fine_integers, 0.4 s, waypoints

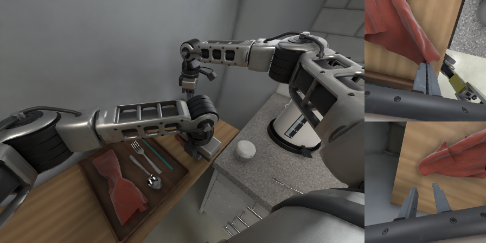R 557 -247 81, -3 -1 -100, -82 57 1, 30. L 319 -168 45, 9 -9 -99, -91 -41 -4, 2. Base. Head -22 45. Camera 115 -30 442, 66 -27 -71, -38 -93 0
55661,-24707,8066,14521,-27546,-34,2977,31863,-16789,4451,26006,-16961,1959,160,0,0,0,-3844,7847

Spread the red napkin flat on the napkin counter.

54426,-23612,8814,18075,-25126,-163,3277,31808,-16811,4461,26126,-17057,2150,0,6,1,0,-3832,7847
